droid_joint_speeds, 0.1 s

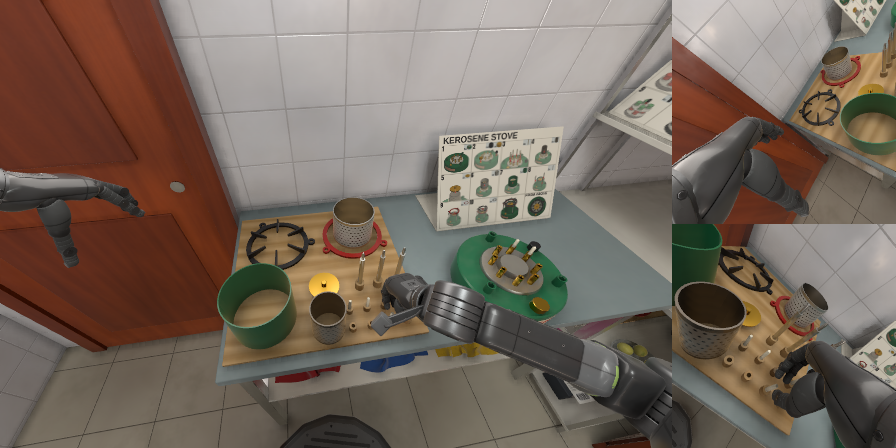R joints 39 43 -65 131 23 -81 55, 355 -98 82, 0 -1 -100, 94 34 0, 15, tips 15 32 124, 24 62 126, 6 62 125, -10 41 66, -21 39 60. L joints -1 67 39 123 83 -96 7, 332 417 313, 1 0 -100, -97 26 -1, 96, tips 15 12 123, 21 -106 124, 4 -106 125, -13 -107 122, -28 -104 102. Torso joints 387. Base. Head 5 45. Camera 71 9 631, 70 6 -71, 9 -100 0

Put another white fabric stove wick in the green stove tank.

[-0.11, 0.05, -0.01, -0.07, -0.08, 0.21, 0.01, 0.84, 0.000, 0.000, 0.000, 0.000, 0.000, 0.000, 0.000, 0.000, 0.000, 0.000, 0.000, 0.000, 0.000, 0.000, 0.000, 0.00, 0.00, 0.00, 0.00, 0.00, 0.00, 0.00, 0.00, 0.000, 0.000, 0.000, 0.000, 0.000, 0.000, 0.000, 0.000, 0.000, 0.000, 0.000, 0.000, 0.000, 0.000, 0.000, 0.000, 0.000, 0.000, 0.00, 0.00, 0.00]
